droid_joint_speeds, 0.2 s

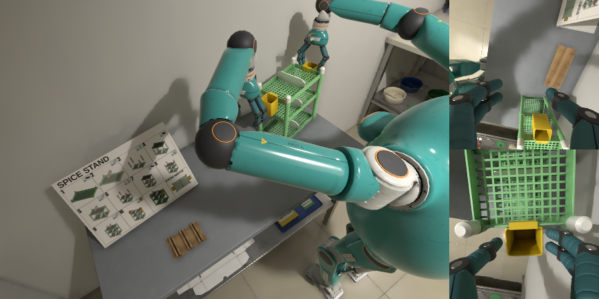R joints 95 43 -70 52 102 -93 17, 594 -173 256, -4 17 -98, 97 23 0, 66, tips 0 -42 145, 12 41 146, -12 41 147. L joints 107 80 -80 105 -68 95 61, 418 278 339, -1 0 -100, 97 22 -1, 66, tips 0 43 146, 12 -41 147, -12 -41 147. Torso joints 487. Base. Camera -89 596 883, 60 -26 -76, -52 -85 -12

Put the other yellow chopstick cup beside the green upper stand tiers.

[0.21, 0.11, 0.06, -0.01, -0.01, -0.29, 0.00, 0.48, 0.000, 0.000, 0.000, 0.000, 0.000, 0.000, 0.000, 0.000, 0.000, 0.00, 0.00, 0.00, 0.00, 0.00, 0.00, 0.00, 0.47, 0.000, 0.000, 0.000, 0.000, 0.000, 0.000, 0.000, 0.000, 0.000, 0.000, 0.000, 0.000, 0.00]
